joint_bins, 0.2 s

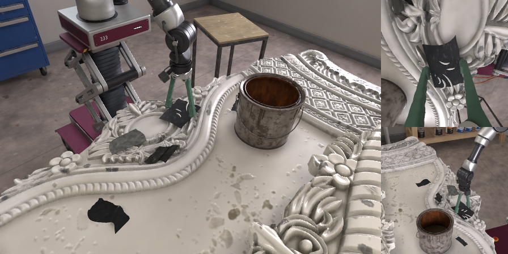R joints 20 57 26 95 -38 36 -81, 594 -28 768, 0 -1 -100, -95 -30 0, 80. Torso joints 180. Camera 1153 -535 1370, -52 52 -67, 69 73 3

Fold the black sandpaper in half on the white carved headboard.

127 129 127 128 127 126 128 214 128
